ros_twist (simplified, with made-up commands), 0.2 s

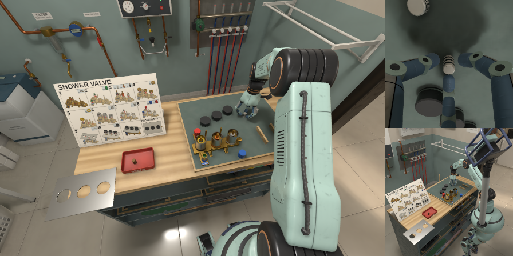R 534 -264 39, -1 0 -100, -68 73 0, 30, tips 0 -23 147, 20 11 147, -20 11 147. Base. Head -17 52. Camera 44 188 669, 59 -18 -78, -30 -96 0

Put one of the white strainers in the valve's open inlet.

twist: {linear: {x: 0.000, y: 0.000, z: 0.000}, angular: {x: 0.00, y: 0.00, z: 0.00}}
gripper: {position: 0.021}
thumb: {thumb_x: 0.000, thumb_y: 0.025, thumb_z: 0.000}
index: {index_x: -0.020, index_y: -0.010, index_z: 0.000}
middle: {middle_x: 0.026, middle_y: -0.010, middle_z: 0.000}
cmd_vel: {linear: {x: 0.000, y: 0.000}, angular: {z: 0.00}}
head: {pan: 0.00, tilt: 0.00}
